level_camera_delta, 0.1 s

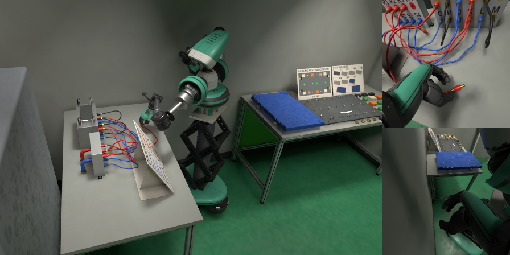R 93 953 2221, -4 87 49, 98 13 -15, 29, tips 15 25 124, 24 69 125, 6 68 125, -10 40 66, -21 39 59. L -259 1172 1774, -11 91 40, 56 -28 78, 28, tips 15 -25 124, 23 -68 125, 7 -68 125, -9 -40 66, -22 -39 60. Base. Camera 2093, 4 56 83, 100 -8 0

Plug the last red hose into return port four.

R500500500500500500499t500500500i500501500m500500500r500500500l500500500 L496507504492500505499t500500500i501500500r500500500l500500500 B500500500
